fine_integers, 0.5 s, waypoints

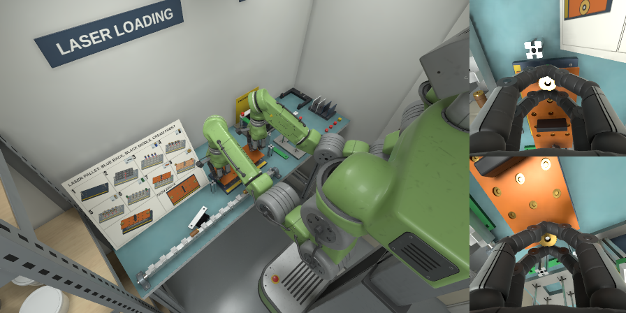R 528 -15 58, 0 0 -100, 94 -35 0, 0, tips 19 -4 147, 18 3 145, -18 4 145, -18 -2 145. L 520 191 57, 0 0 -100, 100 -6 0, 0, tips 19 3 145, 18 -4 146, -18 -2 144, -18 4 146. Base. Camera 46 508 874, 48 -40 -78, -64 -77 0
52844,-1505,5755,-25818,-17876,-7,0,1902,-410,14694,1842,313,14541,-1842,415,14545,-1842,-203,14504,51977,19076,5691,-22815,-21520,21,0,1924,296,14451,1842,-429,14592,-1842,-239,14426,-1842,415,14636,0,0,0

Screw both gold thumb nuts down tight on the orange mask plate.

52863,-1523,5803,-28407,-13380,-137,0,1801,840,14077,1842,-1121,13844,-1842,-1028,13832,-1842,1065,13845,51987,19040,5727,-30834,-5913,53,0,1845,-687,13947,1842,1360,13561,-1842,1281,13582,-1842,-1488,13532,0,1,2
